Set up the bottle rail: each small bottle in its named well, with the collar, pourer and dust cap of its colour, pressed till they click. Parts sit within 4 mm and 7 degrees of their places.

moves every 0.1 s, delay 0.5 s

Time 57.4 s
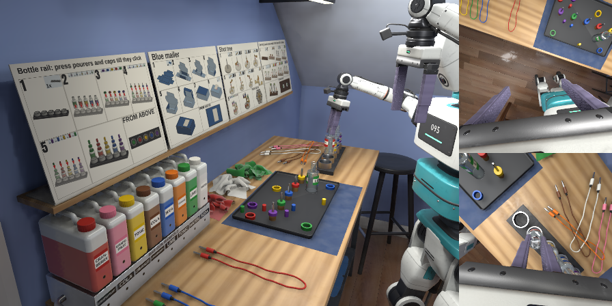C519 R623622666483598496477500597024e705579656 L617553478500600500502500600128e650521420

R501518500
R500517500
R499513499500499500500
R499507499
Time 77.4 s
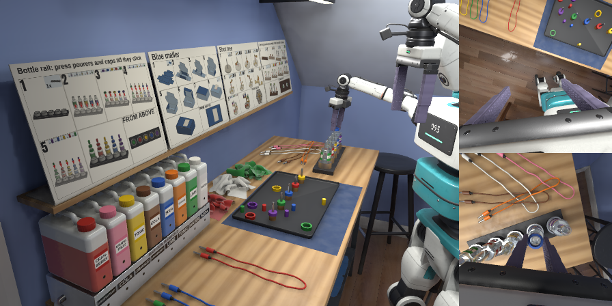C519 R640627701495600507580500560036e704579656 L617553478500600500502500600128e650521420

R500510499
R500503500
hold
hold
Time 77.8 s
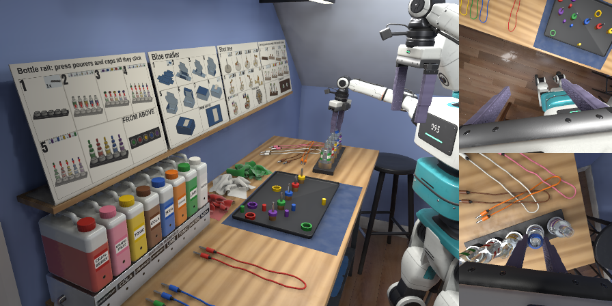C519 R640632702495600507580500561036e705579656 L617553478500600500502500600128e650521420

hold
hold
hold
R500493500
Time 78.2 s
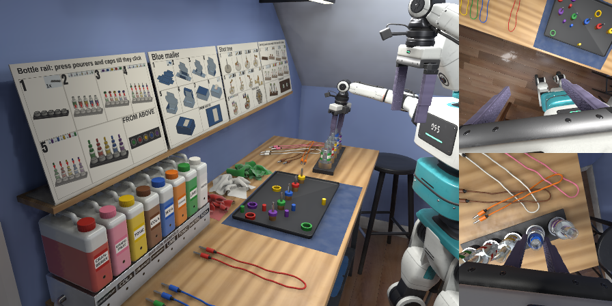C519 R640635701494600507580500561052e706579655 L617553478500600500502500600128e650521420

R500485500
R499477500
R500472500
R500475500
R500482500
R500491500
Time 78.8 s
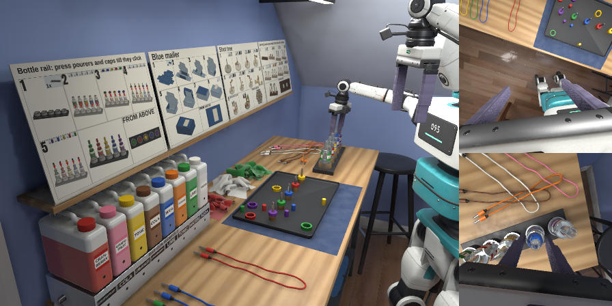C519 R640633701494600507580500560052e705579656 L617553478500600500502500600128e650521420

hold
hold
R500500500 B501500501
B506500511
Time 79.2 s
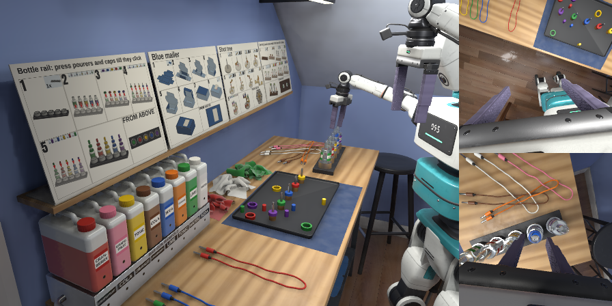C519 R640622701494600507580501561052e703578656 L617553478500600500502500600128e650521420

B514500528
R497500499500500499500 L498501499 B521501541
R496500499 B523501544
B519501535
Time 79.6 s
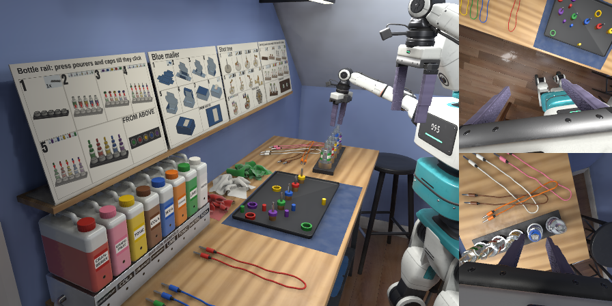C519 R640621701494600507580500561052e702578656 L617553478500600500502500600128e650521420

B509500518
R504500502
hold
hold
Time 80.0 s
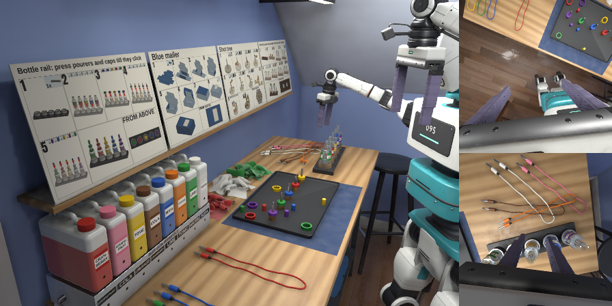C519 R612621693494600506572500569052e679578655 L613553469500600500491500600128e653521415

hold
R499500499
hold
hold
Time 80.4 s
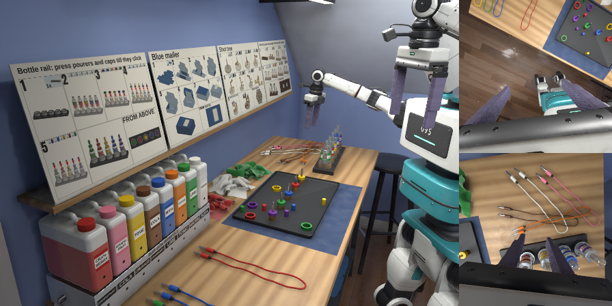C519 R605621691494600506571500571052e672578655 L613553466500600500488500599128e654521413

hold
R495502494500499500500
R491503487500498500500
R485505476500497500500
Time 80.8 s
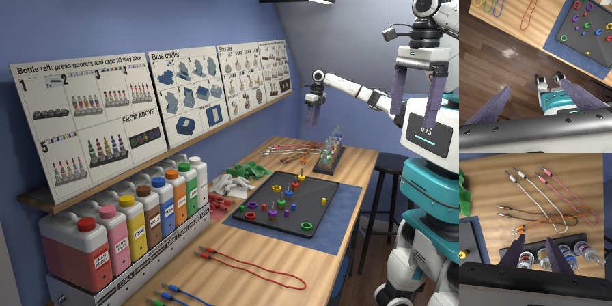C519 R605621691494600506570500571052e672578655 L613553466500600500488500599128e654521413

R479507466500496500500
R475509460500495500500
R472510457499495500500
R472509455499495500500
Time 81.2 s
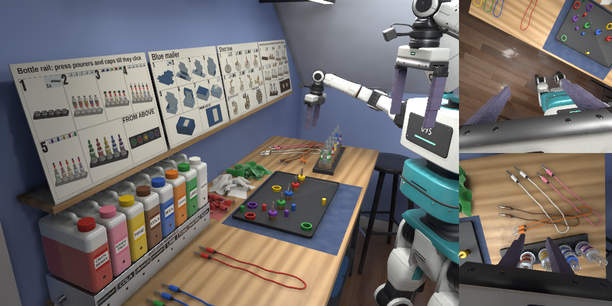C519 R602622687494600506569500572052e672578655 L613553466500600500488500599128e654521413

R473508455500495500500
R474508456500494500500
R474508457499494500500
R473508457499495501500
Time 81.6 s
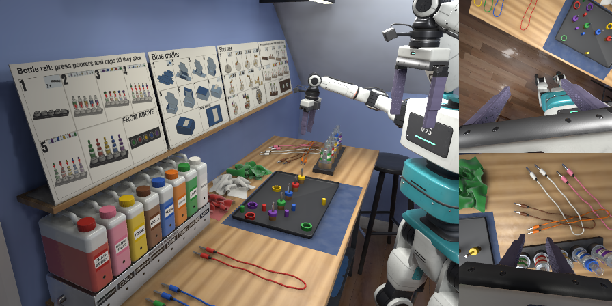C519 R591626668494600506564500577052e668577655 L613553466500600500488500599128e654521413

R472509456499495501500
R472508456499494500500
R472507457500494500500
R472507458500495501500e468496487
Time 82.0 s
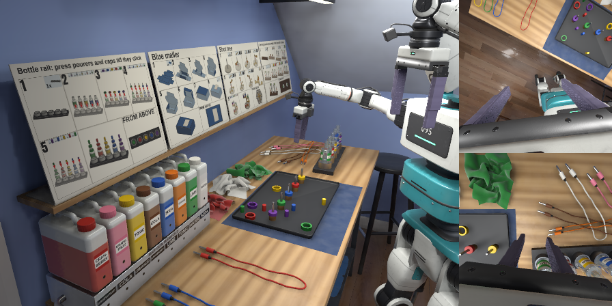C519 R581629651493600506557499582052e658576654 L613553466500600500488500599128e654521413

R473507458499495501500
R473507458499495500500
R473510458500495500500
R473511458500494501500
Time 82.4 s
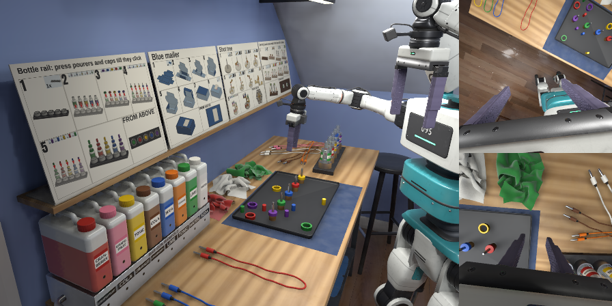C519 R568632632493600505550499586052e644576650 L613553466500600500488500599128e654521413

R473510456500494501500
R474509456500495500500
R474509457500495500500
R473510458499494501500e471502470
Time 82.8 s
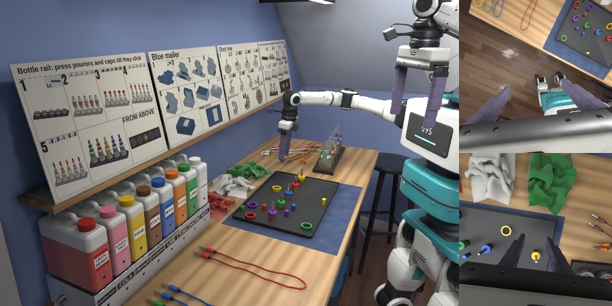C519 R555637610493600504543499591052e628575643 L613553466500600500488500599128e654521413

R473510458499494501500e473501467
R474509457500495501500e473501463
R473509456500495501500
R472510457500495501500
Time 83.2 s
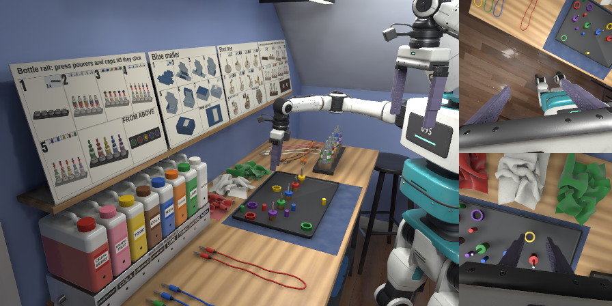C519 R545641593493600504536499593052e613577630 L613553466500600500488500599128e654521413

R473513459500495501500
R476518463500495501500
R481522469500496501500
R489520481500498501500
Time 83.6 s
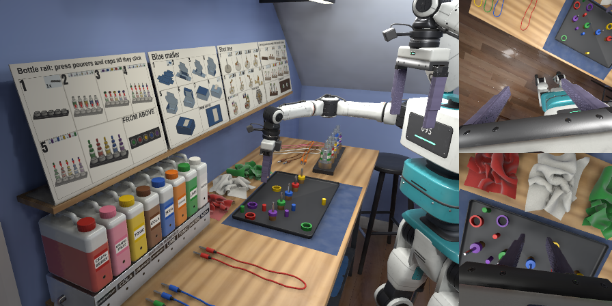C519 R531646571492600502527500596052e601578613 L613553466500600500488500599128e654521413

R495516492500499501500
R498509499
R499504501
hold
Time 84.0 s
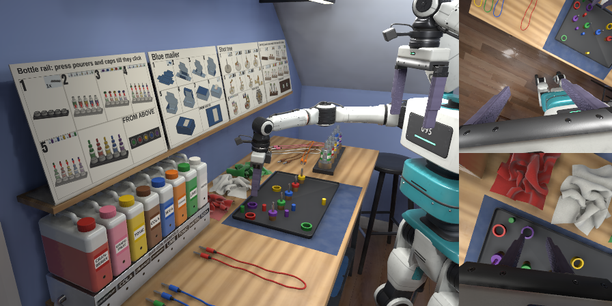C519 R523653557492600502521500598052e594582591 L613553466500600500488500599128e654521413

R500500500
hold
hold
R500505500
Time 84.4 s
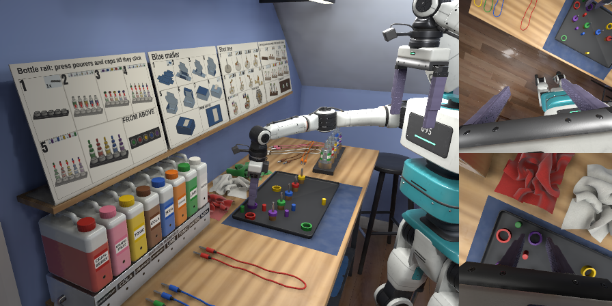C519 R521657555492600502520500598052e593584588 L613553466500600500488500599128e654521413

R499511500
R499513500
R500511499
R500507499
hold
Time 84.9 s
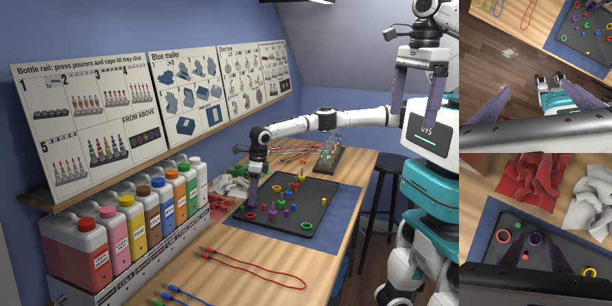C519 R521658555491600502520500598052e593585588 L613553466500600500488500599128e654521413

hold
R500499500500500500475
hold
hold
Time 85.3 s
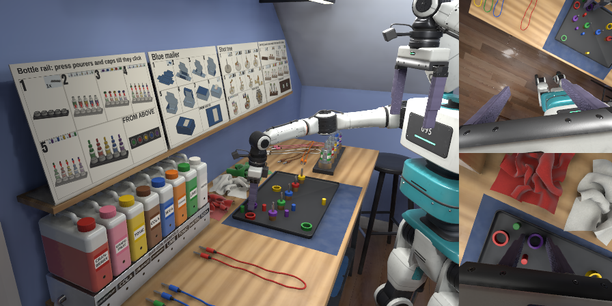C519 R521663555492600502520500598052e594587586 L613553466500600500488500599128e654521413

hold
hold
hold
R500499500
R500493500
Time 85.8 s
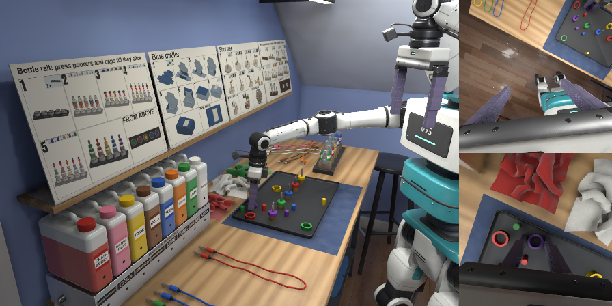C519 R521663555492600502520500598037e594587586 L613553466500600500488500599128e654521413

R500485500
R500482500
R500484500
R500490500e501491503
R500496500
R500498500
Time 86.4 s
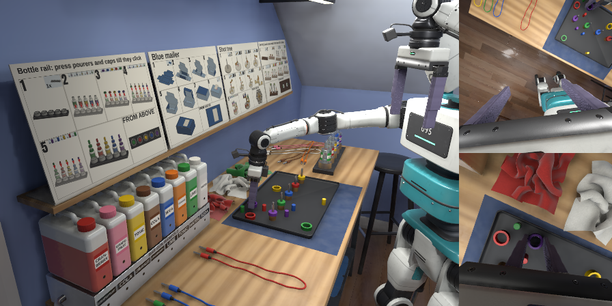C519 R521659555491600502520500598037e593585587 L613553466500600500488500599128e654521413

hold
hold
hold
R506499506500501500500
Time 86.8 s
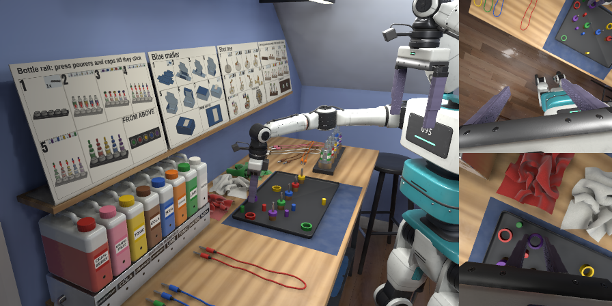C519 R521655555492600502520500598037e593582588 L613553466500600500488500599128e654521414

R513497514500502500500
R520494525500504500500
R526492534500507500500
R531489540499508499500
R533487543499507499500
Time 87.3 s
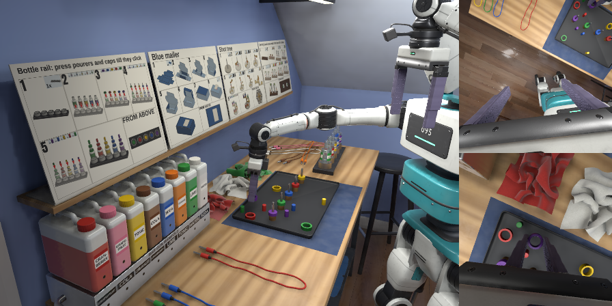C519 R521654555492600502520500598037e594582590 L613553466500600500488500599128e654521414

R533487543500507499500
R534488543500508499500
R534488543500508498500e532491539
R534489543500508498500
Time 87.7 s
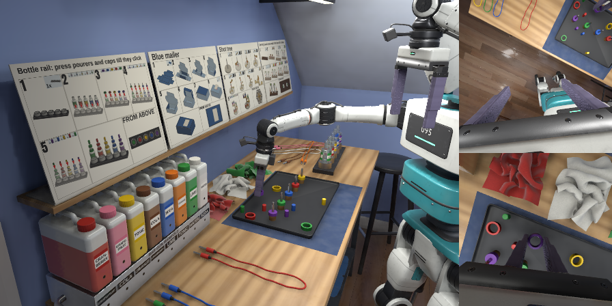C519 R531651567490599503528500596037e600580611 L613553466500600500488500599128e654521414

R533489543500508499500
R532490544500508499500
R532490544500508499500
R533491544500508499500
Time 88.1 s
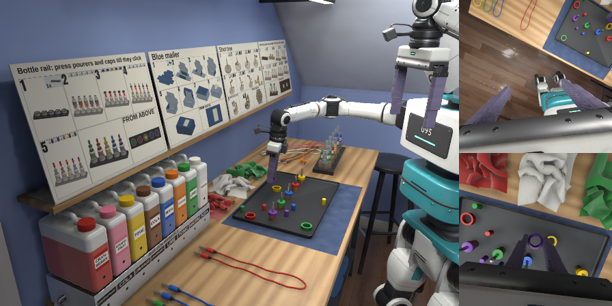C519 R546646586490599503539501592037e614578631 L613553466500600500488500599128e654521414

R533490543500508499500
R533489543500508499500
R533489543501508499500
R533489542501508500500
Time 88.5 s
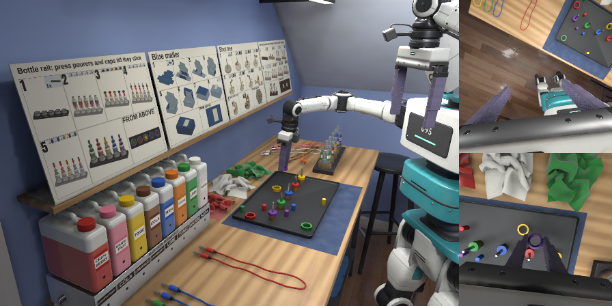C519 R562641608492600504551501586037e632577645 L613553466500600500488500599128e654521413

R533490541500507500500
R532490541500508499500
R532489542500508499500
R534489543500508499500e534504501
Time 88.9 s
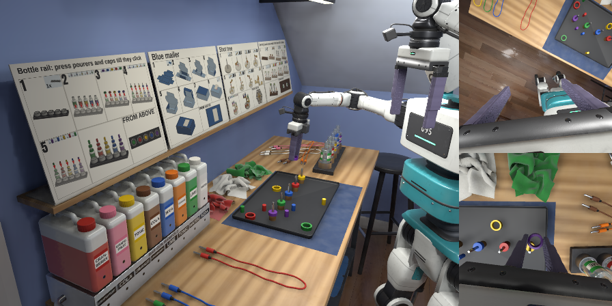C519 R575636625492600505560501580037e651576652 L613553466500600500488500599128e654521413

R535489543501508499500e532505498
R534488543501508500500e529504497
R533489543501508500500e526504496
R533490543500508499500e523505496
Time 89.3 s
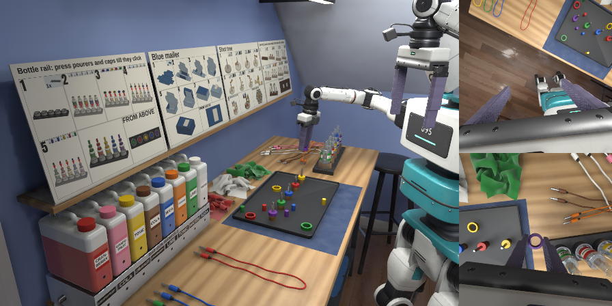C519 R591631646493600506571501571037e669577655 L613553466500600500488500599128e654521413

R534491543500507499500e518497497
R534490544501507499500e520486495
R533488543501508500500e518484495
R533489542501508500500e513485496
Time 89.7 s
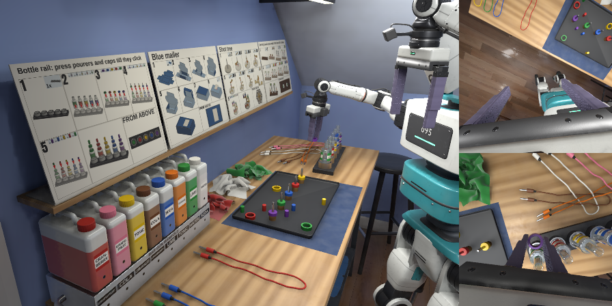C519 R606626666494600507579501562037e682579654 L613553466500600500488500599128e654521413

R533489542501508500500e510486496
R532489541501508500500
R532490542501508500500
R531492542501508499500
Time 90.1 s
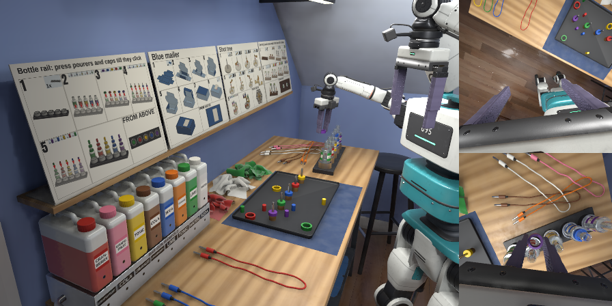C519 R621621685495600507585501552037e691575652 L613553466500600500488500599128e654521413

R530499540501507499500
R526507535501506499500
R517512523501505499500
R507514510
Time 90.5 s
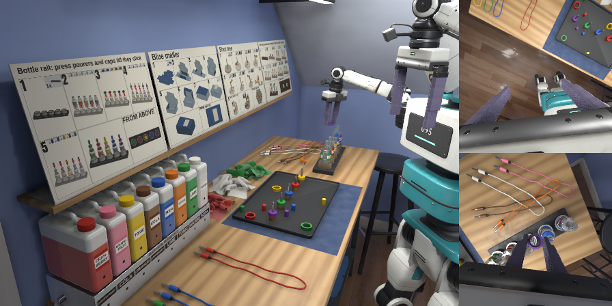C519 R636616704495600507591501541037e693570651 L613553466500600500488500599128e654521413

R502510503
R501504501501500500500
hold
hold
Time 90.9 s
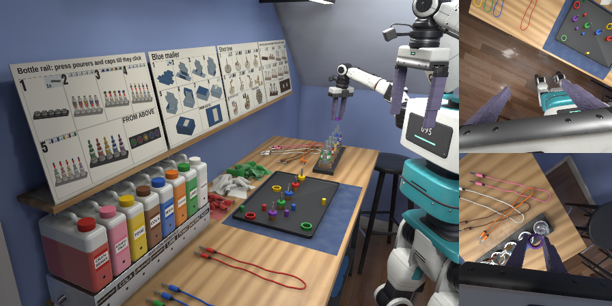C519 R647618717497600507594501533037e688569652 L613553466500600500488500599128e654521413

hold
R501505500
R502510500
R502511500
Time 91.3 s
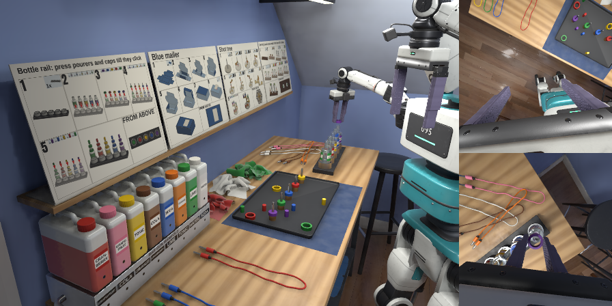C519 R648621719497600509595500532037e689570652 L613553466500600500488500599128e654521413

R501510501
R501509501
R500507500
hold
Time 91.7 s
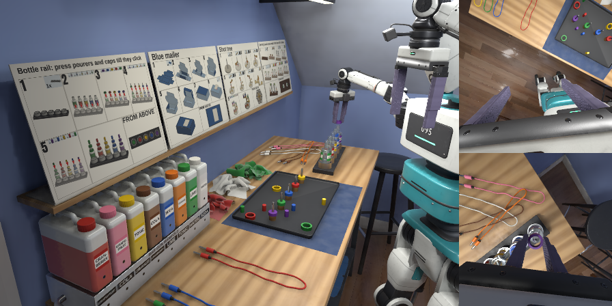C519 R648624719497600509595500532037e690571652 L613553466500600500488500599128e654521413

R500501500
hold
hold
R500507500
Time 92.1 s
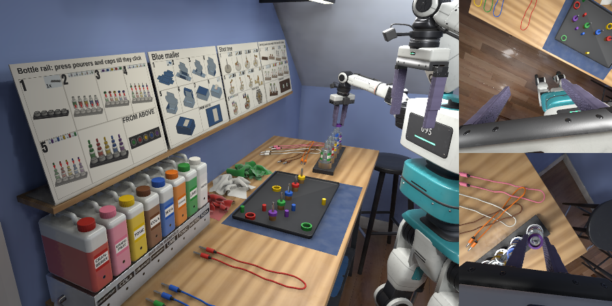C519 R649627719497600508595500532037e691572652 L613553466500600500488500599128e654521413

R500515500
R500518500
R500516499500500501516
R500509499
R500502500500500500500
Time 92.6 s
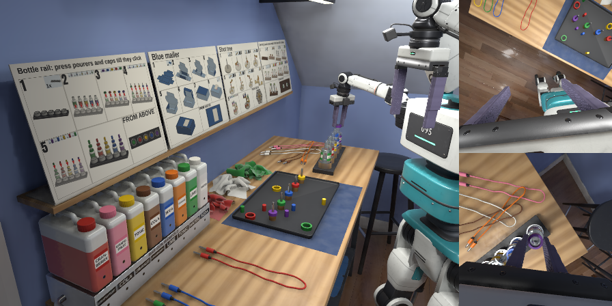C519 R649629719497600508595500532037e691573652 L613553466500600500488500599128e654521413

hold
hold
R500500500
hold
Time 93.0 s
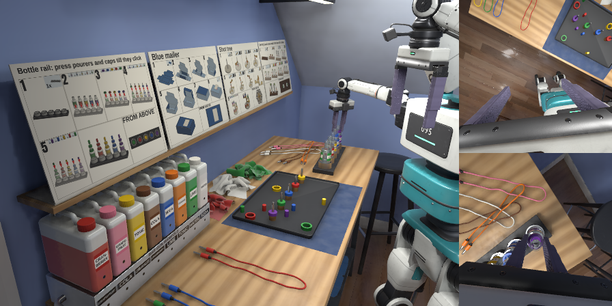C519 R649635719497600509595500532037e692574651 L613553466500600500488500599128e654521413

hold
R500491500
R500481500
R499469498
R495461493500498500500
R486465481500494500500
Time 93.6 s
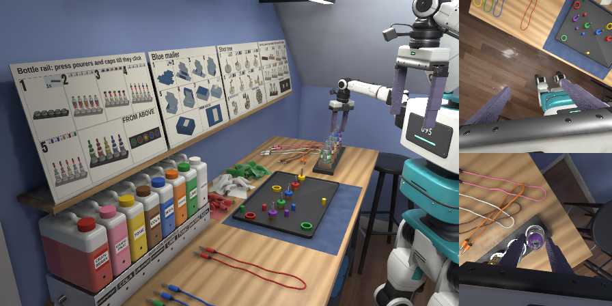C519 R649635719497600508595500532053e692574651 L613553466500600500488500599128e654521413

R477474469500490500500
R471487463500488500500
R469498461499487500500
R467507460499486500500
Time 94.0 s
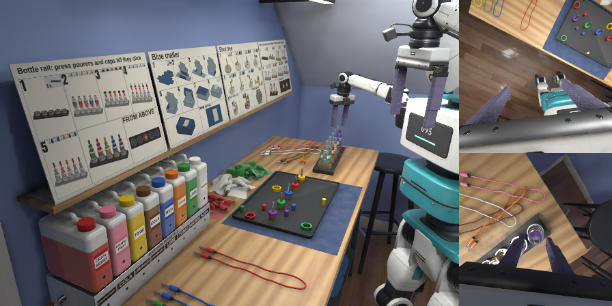C519 R648622718497600509594500533053e691571652 L613553466500600500488500599128e654521414

R467511459499486500500
R466512458499486500500
R466513458499486500500e492506503
R466513458499486500500e488506504
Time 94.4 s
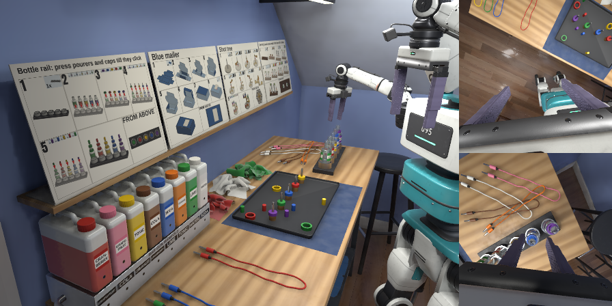C519 R634616700495600508586500551053e694570651 L613553466500600500488500599128e654521414

R465513458499487500500e486503504
R466513458499487500500e481504505
R467512459499486501500
R467513460499486501500
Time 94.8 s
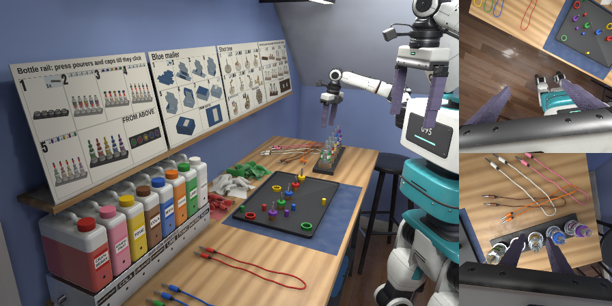C519 R621621684494600507575499567053e692572651 L613553466500600500488500599128e654521414

R467513459499487500500
R466512458500487500500
R467512458500487500500
R468511458499487500500
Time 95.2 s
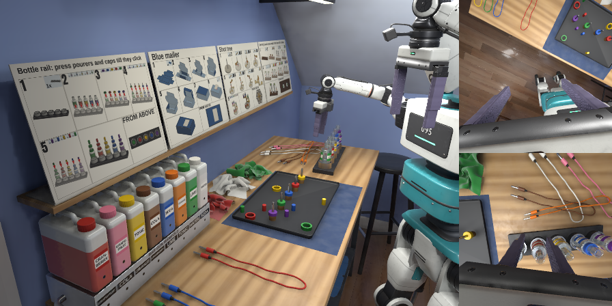C519 R604627663493600505557500582053e684573653 L613553466500600500488500599128e654521414

R468511458499486501500
R468512459500486501500
R468513460500487500500
R467513460499487500500
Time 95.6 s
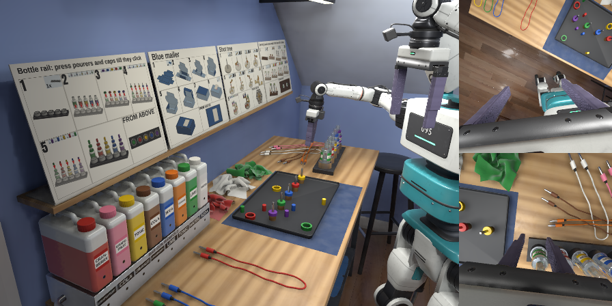C519 R592632647493600504542499591053e670574655 L613553466500600500488500599128e654521413

R467512459499486501500
R467512459500487501500
R468512459500487501500e459505482
R468514459500487501500
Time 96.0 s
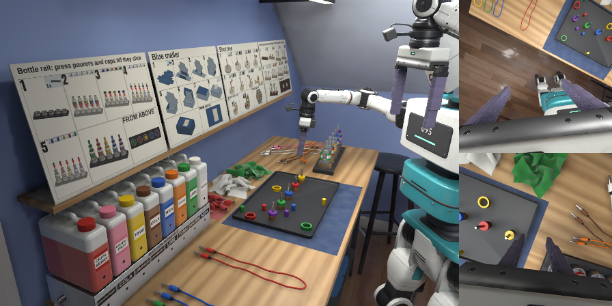C519 R577637628492600502522499598053e653577653 L613553466500600500488500599128e654521413

R468515460500487501500
R473521465500488500500
R477525472500490501500
R486523482500494501500
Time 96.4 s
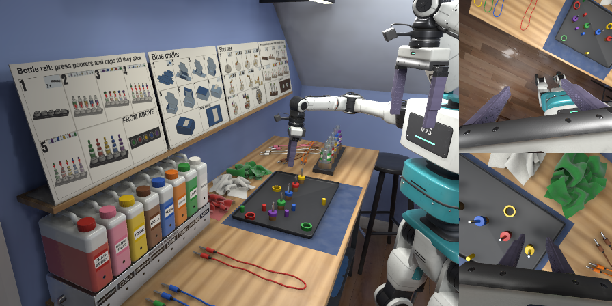C519 R563643610492600500501500600053e634581646 L613553466500600500488500599128e654521414

R494518492
R499510499
R500504500
hold
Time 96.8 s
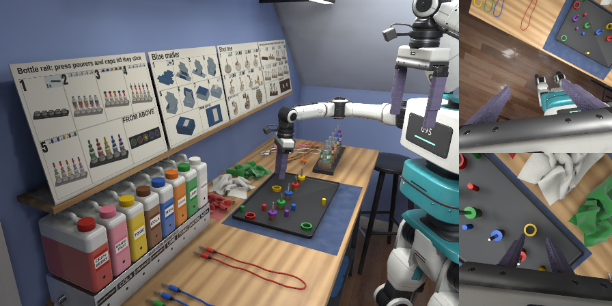C519 R551652594492600499483500598053e619585635 L613553466500600500488500599128e654521414

hold
hold
R501505501
R501510501
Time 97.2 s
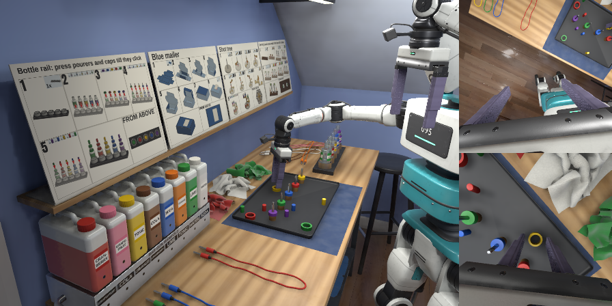C519 R549657592491600499481500598053e618587634 L613553466500600500488500599128e654521414

R501513501
R501512500
R501507499
hold
R500500500
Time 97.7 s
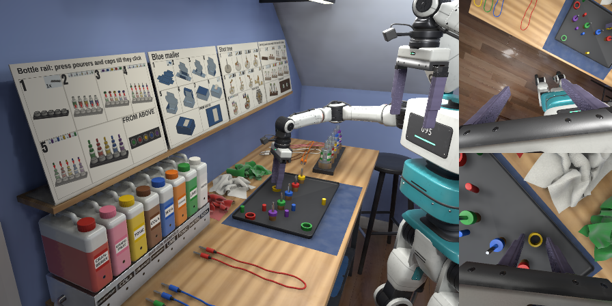C519 R549659592491600499481500598053e618588634 L613553466500600500488500599128e654521414

R500500500499499500475
hold
R500500500500500500500
hold
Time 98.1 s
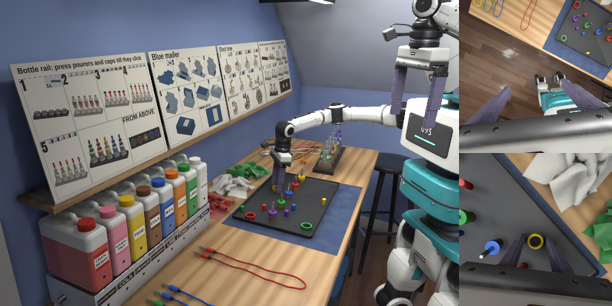C519 R550663592491600499481500598053e618589634 L613553466500600500488500599128e654521414

R500500500
hold
R500499500
R500492500
